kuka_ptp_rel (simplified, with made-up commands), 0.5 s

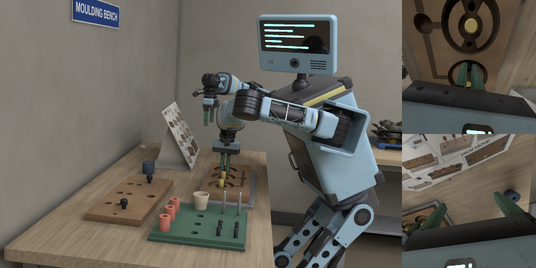R joints 139 76 -98 112 -79 101 -121, 421 -409 171, -1 1 -100, -37 -93 0, 110. L joints 130 4 -110 103 -81 69 -20, 396 -44 30, 1 1 -100, 91 -42 0, 10. Torso joints 409. Base. Camera 742 1669 519, -13 -97 -19, -99 12 6

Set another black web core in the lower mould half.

L: PTP_REL {A1 0.00, A2 0.10, A3 0.09, A4 0.01, A5 0.14, A6 0.02, A7 -0.17}
L: GRIP(23.9)
